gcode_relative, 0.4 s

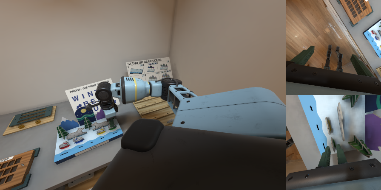R 458 -371 71, 0 1 -100, 82 -57 -1, 19. L 494 124 331, 0 0 -100, 0 -100 0, 110. Base. Head -63 34. Camera 116 -79 541, 37 -74 -56, -89 -45 0

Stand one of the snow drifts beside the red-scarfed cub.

T1 G91 G1 X-36.6 Y-24.7 Z49.1 A-0.4 B-0.3 C-0.5 S19.3
